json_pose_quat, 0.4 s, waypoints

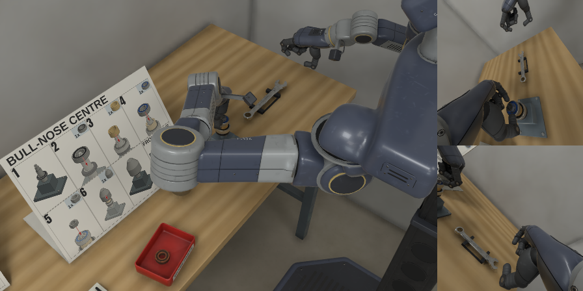R 427 -238 153, 28 -2 -96, 95 18 27, 28, tips 16 17 107, 16 77 107, 6 43 74, -10 40 66, -21 39 60. L 476 53 116, 0 1 -100, -40 91 1, 16, tips 17 -25 107, 17 -69 108, 6 -43 73, -10 -40 64, -21 -40 58. Base. Camera -100 815 1077, 41 -53 -75, -79 -61 0
{"right": {"position": [0.427, -0.238, 0.153], "rotation": [0.113, 0.636, 0.759, 0.082], "gripper": 0.028, "thumb": [0.016, 0.017, 0.107], "index": [0.016, 0.077, 0.107], "middle": [0.006, 0.043, 0.074], "ring": [-0.010, 0.040, 0.066], "little": [-0.021, 0.039, 0.060]}, "left": {"position": [0.476, 0.053, 0.116], "rotation": [0.001, -0.207, 0.978, 0.005], "gripper": 0.016, "thumb": [0.017, -0.025, 0.107], "index": [0.017, -0.069, 0.108], "middle": [0.006, -0.043, 0.073], "ring": [-0.010, -0.040, 0.064], "little": [-0.021, -0.040, 0.058]}, "base": [0.000, 0.000, 0.000]}

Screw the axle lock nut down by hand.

{"right": {"position": [0.427, -0.239, 0.152], "little": [-0.021, 0.039, 0.059]}, "left": {"position": [0.474, 0.053, 0.115], "rotation": [-0.002, -0.408, 0.913, 0.003], "middle": [0.006, -0.043, 0.074], "ring": [-0.010, -0.040, 0.065], "little": [-0.021, -0.039, 0.059]}}
